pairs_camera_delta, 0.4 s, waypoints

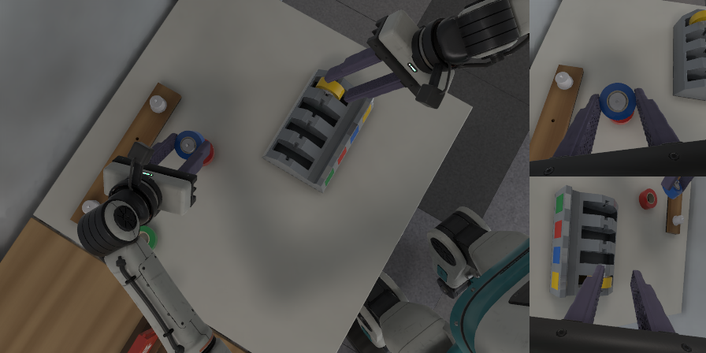R 128 -150 864, -57 13 81, -70 -59 -40, 38. L -131 -52 906, 28 -46 84, 95 24 -18, 49. Base. Camera 971, -1 -18 -98

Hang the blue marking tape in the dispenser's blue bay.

R: position x=+4 y=+8 z=-15 rotation rx=+7.4 ry=-9.7 rz=-21.7 | L: position x=+102 y=-26 z=-18 rotation rx=+12.9 ry=+9.4 rz=+19.2 grip=-10 | base forward=+0 left=+0 turn_left=+0.0
